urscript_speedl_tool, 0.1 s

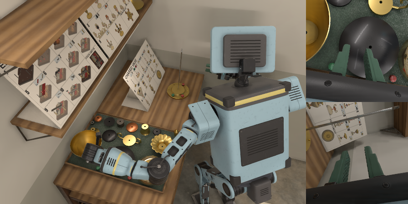R 340 1041 1242, -94 3 35, -3 -100 1, 29. L -256 1153 688, 15 86 49, 96 0 -29, 27. Base. Camera 1274, -1 74 67, 100 1 0

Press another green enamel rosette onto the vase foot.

speedl(in_tool([0.000, 0.000, 0.000, 0.00, 0.00, 0.00]), a=5) # right
rq_move(188) # right
speedl(in_tool([-0.155, -0.086, 0.015, -0.05, 0.06, 0.02]), a=5) # left
rq_move(192) # left
set_base([0.000, 0.000, 0.00])
